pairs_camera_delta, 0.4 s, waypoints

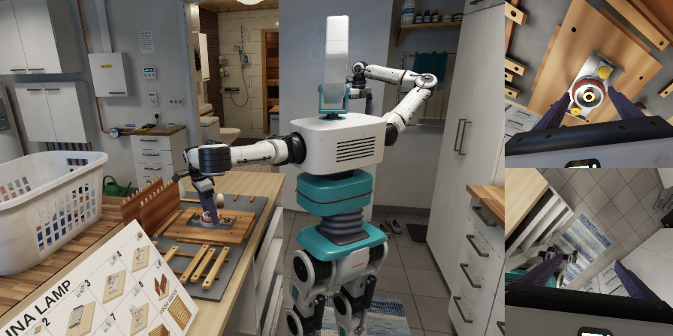R 522 -232 1615, 3 94 33, 91 -16 38, 128. L -163 187 1260, 19 90 40, -45 -28 85, 93. Base. Camera 647, -3 -94 -33

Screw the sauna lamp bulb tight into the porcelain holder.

R: position x=+0 y=+0 z=+0 | L: position x=-1 y=-39 z=-6 rotation rx=-1.3 ry=-2.9 rz=+0.8 grip=-12 | base forward=+0 left=+0 turn_left=+0.0
